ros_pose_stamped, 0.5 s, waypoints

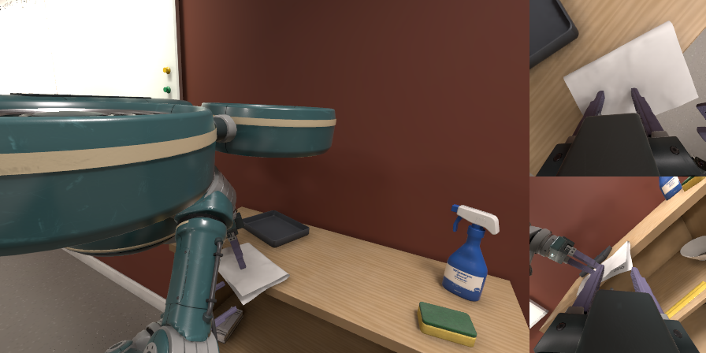R 112 -165 11, 98 -20 1, -13 -69 -71, 50. L 263 -97 15, 22 -21 -95, -71 -70 0, 50. Camera -303 -513 459, 82 50 -27, 53 -85 3
right_pose: {position: {x: 0.1120, y: -0.1647, z: 0.0114}, orientation: {x: -0.619, y: 0.336, z: -0.679, w: 0.208}}
right_gripper: {position: 0.0501}
left_pose: {position: {x: 0.2625, y: -0.0973, z: 0.0149}, orientation: {x: 0.911, y: -0.382, z: 0.143, w: 0.058}}
left_gripper: {position: 0.0498}

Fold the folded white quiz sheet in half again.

right_pose: {position: {x: 0.1378, y: -0.1992, z: 0.0093}, orientation: {x: -0.454, y: 0.537, z: -0.606, w: 0.371}}
left_pose: {position: {x: 0.2515, y: -0.1157, z: 0.0099}, orientation: {x: 0.967, y: -0.214, z: 0.133, w: 0.029}}
left_gripper: {position: 0.0502}
